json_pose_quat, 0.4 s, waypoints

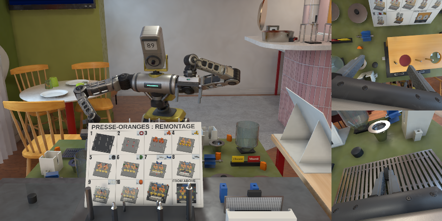R 530 -233 27, 77 23 -59, 29 -96 0, 11. L 375 300 310, 29 0 -96, 0 -100 0, 110. Base. Camera 1851 689 762, -90 -31 -31, -32 95 -2
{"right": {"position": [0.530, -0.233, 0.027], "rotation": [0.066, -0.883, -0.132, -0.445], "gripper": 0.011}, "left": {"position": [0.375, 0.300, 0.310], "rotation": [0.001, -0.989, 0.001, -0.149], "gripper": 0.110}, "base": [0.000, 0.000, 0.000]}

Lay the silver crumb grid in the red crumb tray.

{"right": {"position": [0.528, -0.231, 0.047], "gripper": 0.000}}
